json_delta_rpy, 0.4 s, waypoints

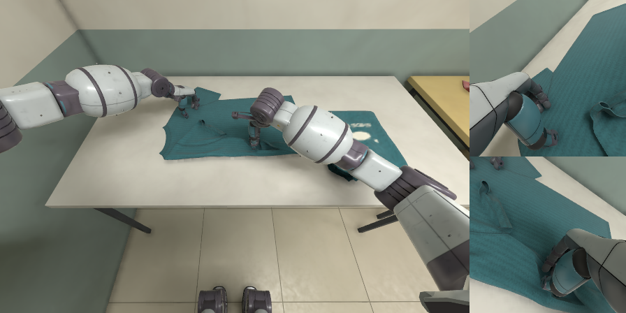R 662 -81 827, -29 3 -96, 95 -8 -29, 10, tips 21 43 153, 30 73 155, 6 74 155. L 875 225 822, 2 -1 -100, -87 49 -3, 50, tips 22 -22 153, 30 -93 155, 6 -93 154. Base. Head 0 56. Camera 183 0 1437, 56 0 -83, 0 -100 0

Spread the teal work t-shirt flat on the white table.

{"right": {"position": {"x": -20.5, "y": 21.5, "z": -2.2}, "rotation": {"roll": -0.1, "pitch": 0.3, "yaw": 1.4}, "thumb": {"thumb_x": 0.0, "thumb_y": -0.2, "thumb_z": 0.0}, "index": {"index_x": 0.2, "index_y": 0.4, "index_z": 0.1}, "middle": {"middle_x": 1.0, "middle_y": 0.0, "middle_z": 0.0}}, "left": {"position": {"x": -10.2, "y": 15.3, "z": -2.0}, "rotation": {"roll": 0.0, "pitch": 0.0, "yaw": -1.8}, "grip": 0.44, "thumb": {"thumb_x": -0.4, "thumb_y": 2.3, "thumb_z": -0.5}, "index": {"index_x": -0.1, "index_y": 0.0, "index_z": 0.0}, "middle": {"middle_x": 0.1, "middle_y": 0.0, "middle_z": 0.0}}, "base": {"forward": -0.2, "left": 0.0, "turn_left": 0.0}, "head": {"pan": 0.1, "tilt": -0.1}}
